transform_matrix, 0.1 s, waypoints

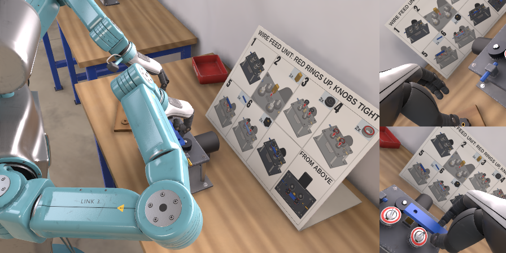R 494 -101 173, -1 7 -100, 100 5 0, 6, tips 15 33 124, 16 62 125, 7 45 63. L 502 138 140, 0 -1 -100, -99 11 0, 41, tips 16 -19 124, 24 -74 125, 7 -75 125. Base. Camera 263 -729 773, 30 70 -65, 93 -38 2
right matrix: -0.048 0.999 -0.008 0.494 0.996 0.048 0.068 -0.101 0.069 -0.004 -0.998 0.173; gripper: 0.006; thumb: 0.015 0.033 0.124; index: 0.016 0.062 0.125; middle: 0.007 0.045 0.063
left matrix: -0.107 -0.994 -0.005 0.502 -0.994 0.107 -0.007 0.138 0.008 0.004 -1.000 0.140; gripper: 0.041; thumb: 0.016 -0.019 0.124; index: 0.024 -0.074 0.125; middle: 0.007 -0.075 0.125
base: 0.000 0.000 0.000

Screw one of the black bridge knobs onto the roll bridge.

right matrix: -0.053 0.999 -0.003 0.490 0.997 0.053 0.060 -0.075 0.060 0.000 -0.998 0.163; gripper: 0.000; thumb: 0.017 0.051 0.118; index: 0.018 0.045 0.119
left matrix: 0.167 -0.986 -0.001 0.501 -0.986 -0.167 0.001 0.161 -0.001 0.000 -1.000 0.110; thumb: 0.016 -0.017 0.125
